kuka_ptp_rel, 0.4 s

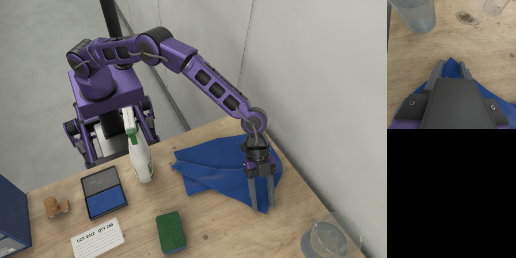R joints -38 58 -14 53 -27 42 64, 741 313 17, 66 -16 -74, -23 -97 0, 40. Torso joints 46. Camera 915 10 751, -54 26 -80, 43 90 0

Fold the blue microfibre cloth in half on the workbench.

PTP_REL {A1 0.06, A2 -0.64, A3 0.16, A4 -0.16, A5 0.13, A6 0.64, A7 -0.50}
